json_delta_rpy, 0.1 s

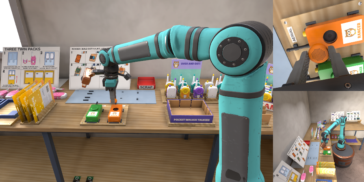R -86 620 82, 0 0 -100, -57 -82 0, 36. Base. Camera -413 -143 523, 47 77 -43, 85 -53 -2

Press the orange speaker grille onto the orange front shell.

{"arm": {"position": {"x": -0.2, "y": -6.2, "z": -5.9}, "grip": 0.25}}
